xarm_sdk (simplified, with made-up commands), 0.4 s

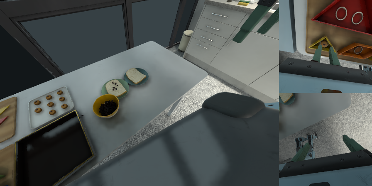R 323 -446 332, 0 0 -100, 0 -100 0, 110. L 234 784 58, 0 1 -100, 17 -99 -1, 24. Base. Camera 210 -33 444, 52 -26 -81, -45 -89 0
right.set_servo_cartesian([323.1, -446.3, 332.0, 180.0, 0.0, 0.0])
right.set_gripper_position(850)
left.set_servo_cartesian([234.0, 784.2, 57.6, -179.5, -0.2, 9.8])
left.set_gripper_position(187)
base.move(0.0, 0.0, 0.0)

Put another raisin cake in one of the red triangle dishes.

right.set_servo_cartesian([323.1, -446.6, 331.9, 180.0, 0.0, 0.0])
left.set_servo_cartesian([289.0, 718.6, 71.7, -179.4, -0.1, 9.8])
